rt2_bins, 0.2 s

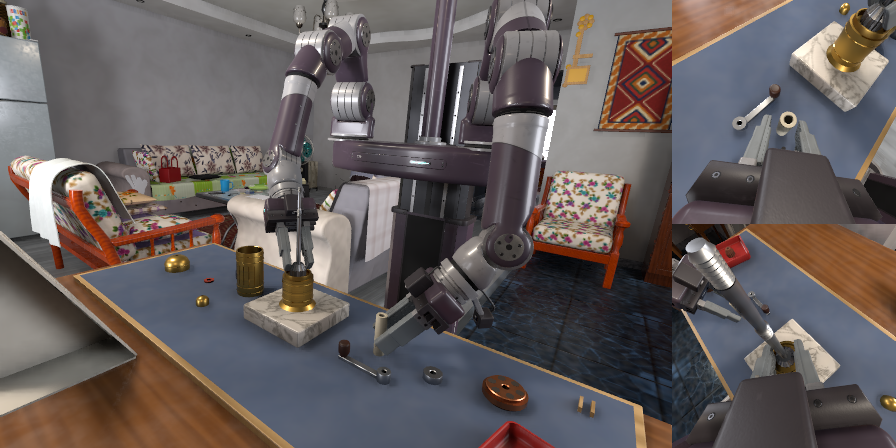R 468 12 125, 39 60 -70, 84 -54 0, 29. L 457 191 45, 40 -58 -71, -82 -57 0, 36. Base. Camera 894 413 344, -78 -58 -25, -61 79 5

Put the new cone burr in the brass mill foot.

0 128 129 125 128 128 128 198 128 127 128 128 128 128 158 128 128 128
